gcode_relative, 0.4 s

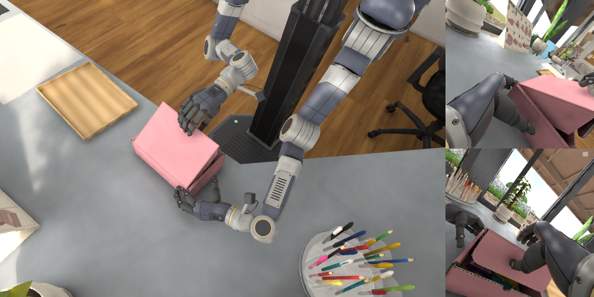R 474 -16 902, 58 -1 -81, 81 -2 58, 45, tips 15 16 125, 21 76 126, 4 77 125, -13 77 122, -28 79 109. L 567 81 804, -41 -85 -34, -90 44 0, 96, tips 15 13 123, 20 -98 127, 4 -106 125, -12 -107 122, -28 -104 102. Base. Camera 807 282 1554, -45 -26 -86, -65 75 11

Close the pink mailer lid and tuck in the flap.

T1 G91 G1 X1.3 Y0.4 Z-3.8 A0.0 B-1.0 C0.1 S42.3
T1 M100 (thumb) -0.9 1.0 -0.7
T2 G91 G1 X0.0 Y0.0 Z0.0 A0.0 B0.0 C0.0 S95.8
T2 M100 (index) 0.7 -6.0 -1.6
